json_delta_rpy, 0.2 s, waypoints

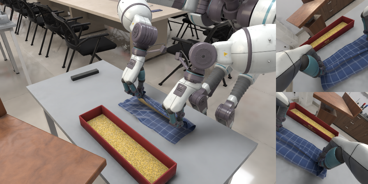R 794 -20 846, -24 0 -97, 97 1 -24, 0, tips 23 49 154, 33 64 155, 6 59 154. L 806 216 848, -24 0 -97, -97 0 24, 0, tips 19 -49 154, 29 -63 155, 5 -60 154. Base. Camera 1302 581 1363, -54 -64 -55, -76 65 -2

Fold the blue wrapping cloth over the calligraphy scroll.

{"right": {"position": {"x": 3.0, "y": -0.1, "z": -8.0}, "rotation": {"roll": 0.0, "pitch": -0.2, "yaw": 0.0}, "thumb": {"thumb_x": 1.8, "thumb_y": 31.9, "thumb_z": -14.2}, "index": {"index_x": -4.9, "index_y": -21.3, "index_z": -9.8}, "middle": {"middle_x": 0.4, "middle_y": -7.9, "middle_z": -4.9}}, "left": {"position": {"x": 1.0, "y": 0.0, "z": -11.0}, "rotation": {"roll": 0.0, "pitch": -0.1, "yaw": 0.0}, "thumb": {"thumb_x": 5.8, "thumb_y": -32.1, "thumb_z": -13.4}, "index": {"index_x": -0.6, "index_y": 21.0, "index_z": -9.6}, "middle": {"middle_x": 1.5, "middle_y": 8.2, "middle_z": -4.4}}, "base": {"forward": 0.0, "left": 0.2, "turn_left": 0.0}}
